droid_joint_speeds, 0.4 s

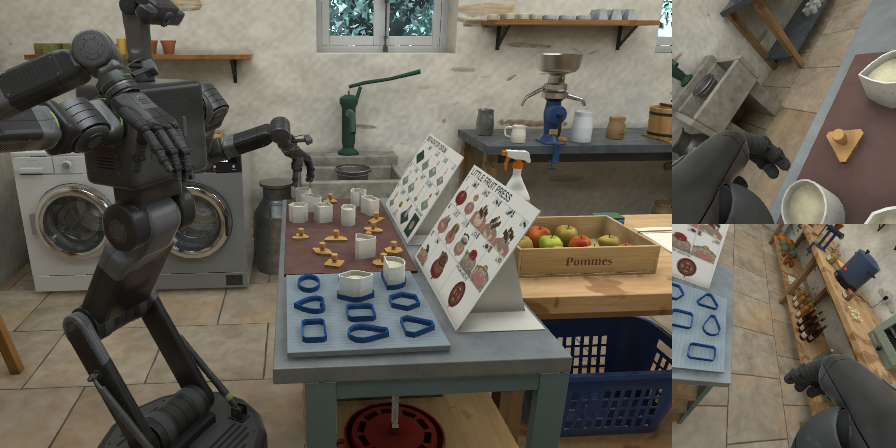R joints 138 84 -107 123 -93 84 -141, 369 -360 363, 0 0 -100, 100 0 0, 96, tips 15 -12 123, 21 106 124, 4 106 125, -13 107 122, -28 104 102. L joints -47 29 62 128 25 -91 59, 100 613 96, 0 0 -100, -8 -100 0, 70, tips 15 -4 124, 24 -89 125, 7 -89 126, -10 -40 66, -22 -39 59. Torso joints 379. Base. Camera 1076 -1095 587, -42 85 -32, 90 44 0

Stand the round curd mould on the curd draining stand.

[0.00, 0.00, 0.00, 0.00, 0.00, 0.00, 0.00, 0.00, 0.000, 0.000, 0.000, 0.000, 0.000, 0.000, 0.000, 0.000, 0.000, 0.000, 0.000, 0.000, 0.000, 0.000, 0.000, 0.01, -0.02, -0.04, -0.03, -0.03, 0.05, 0.00, 0.27, 0.000, 0.000, 0.000, 0.000, 0.000, 0.000, 0.000, 0.000, 0.000, 0.000, 0.000, 0.000, 0.000, 0.000, 0.000, 0.000, 0.000, 0.000, 0.000]
